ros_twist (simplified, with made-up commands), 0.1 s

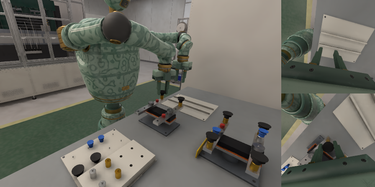R 379 64 127, 0 0 -100, 50 87 0, 33. L 367 271 150, 0 0 -100, 100 1 0, 37. Base. Camera 754 -508 393, -63 67 -38, 72 69 2

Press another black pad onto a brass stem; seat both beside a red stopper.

right_twist: {linear: {x: 0.008, y: -0.004, z: -0.018}, angular: {x: 0.00, y: 0.00, z: 0.00}}
right_gripper: {position: 0.024}
left_twist: {linear: {x: 0.000, y: 0.000, z: 0.000}, angular: {x: 0.00, y: 0.00, z: 0.00}}
left_gripper: {position: 0.037}
cmd_vel: {linear: {x: 0.000, y: 0.000}, angular: {z: 0.00}}
